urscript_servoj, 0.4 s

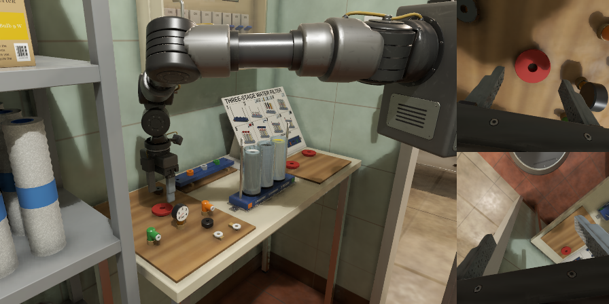R joints 139 24 -85 138 -66 47 -142, 291 -125 423, 0 0 -100, 0 100 0, 110. L joints 98 78 -124 84 -64 4 -144, 389 644 65, 0 0 -100, -88 -48 0, 76. Torso joints 756. Base. Camera -445 726 481, 89 -30 -34, -31 -95 1
servoj([2.4231, 0.4122, -1.4764, 2.4146, -1.1563, 0.8156, -2.4865]) # right
rq_move(0) # right
servoj([1.7107, 1.3564, -2.1688, 1.4666, -1.1138, 0.0784, -2.5192]) # left
rq_move(78) # left
set_torso([0.756])
set_base([0.000, 0.000, 0.0000])

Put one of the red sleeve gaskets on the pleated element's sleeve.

servoj([2.4222, 0.4113, -1.4781, 2.4122, -1.1578, 0.8151, -2.4897]) # right
servoj([1.6487, 1.3325, -2.1772, 1.4415, -1.0456, 0.0841, -2.5113]) # left
set_base([0.000, 0.000, -0.0003])
